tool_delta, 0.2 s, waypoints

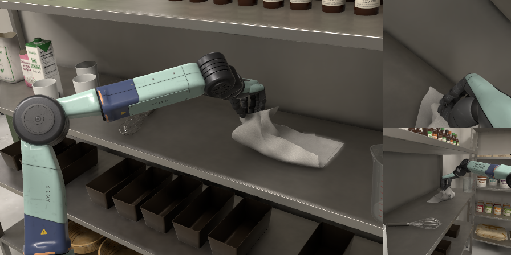R 104 525 1070, 15 97 21, 55 -26 80, 0, tips 21 41 122, 22 56 127, 4 52 124, -13 48 122, -27 49 110. Camera 640, -4 46 89, 100 8 0

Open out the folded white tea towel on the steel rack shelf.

R501429489494500500500t500533482i496469485m500493496r501500499l500500500
